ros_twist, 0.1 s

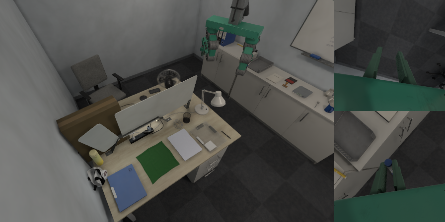R 278 -291 1001, 29 -44 -85, -83 -55 0, 16. L 189 381 897, 4 -1 -100, -97 23 -4, 36. Base. Camera -1981 -529 2219, 53 39 -75, 59 -81 -1

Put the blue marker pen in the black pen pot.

right_twist: {linear: {x: 0.000, y: 0.000, z: 0.000}, angular: {x: 0.00, y: 0.00, z: 0.00}}
right_gripper: {position: 0.000}
left_twist: {linear: {x: 0.000, y: 0.000, z: 0.000}, angular: {x: 0.00, y: 0.00, z: 0.00}}
left_gripper: {position: 0.036}
cmd_vel: {linear: {x: -0.178, y: -0.139}, angular: {z: 0.17}}
